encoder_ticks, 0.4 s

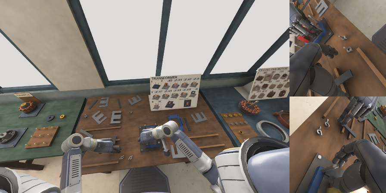R joints -78 -20 48 108 46 -69 -62, 295 -36 859, 7 3 -100, 3 100 3, 26, tips 15 26 124, 23 67 125, 7 67 125, -10 41 67, -21 39 60. L joints -20 -17 37 108 48 -101 -107, 269 193 856, 12 -1 -99, 9 100 0, 96, tips 15 12 123, 23 -106 124, 6 -106 125, -10 -40 66, -21 -39 60. Torso joints 679. Base. Camera 109 -8 1540, 65 -7 -76, -10 -99 0
1162,1815,2595,3272,2575,1263,1345,26,15,26,124,23,67,125,7,67,125,-10,41,67,-21,39,60,1818,1859,2473,3278,2590,903,827,96,15,12,123,23,-106,124,6,-106,125,-10,-40,66,-21,-39,60,679,0,0,2048

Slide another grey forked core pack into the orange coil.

1158,1847,2626,3345,2549,1172,1390,26,15,26,124,23,67,125,7,67,125,-10,41,67,-21,39,60,1818,1859,2473,3278,2590,903,827,96,15,12,123,23,-105,125,7,-106,125,-10,-40,66,-21,-39,60,679,0,0,2048
